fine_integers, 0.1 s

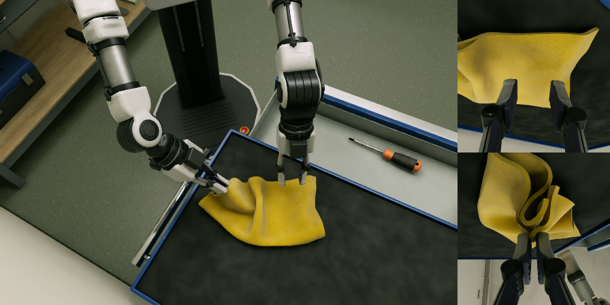R 770 -83 1045, 36 57 -74, -85 53 0, 4. L 798 77 1037, 38 -11 -92, 25 97 -1, 33. Camera 1087 -117 1766, -47 9 -88, 28 96 -5
77048,-8260,104506,-11862,21542,4581,437,79777,7678,103750,3488,27194,-840,3305

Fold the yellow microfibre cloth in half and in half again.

77040,-8253,104498,-11863,21544,4578,0,79240,10534,101779,3370,27650,-703,3305
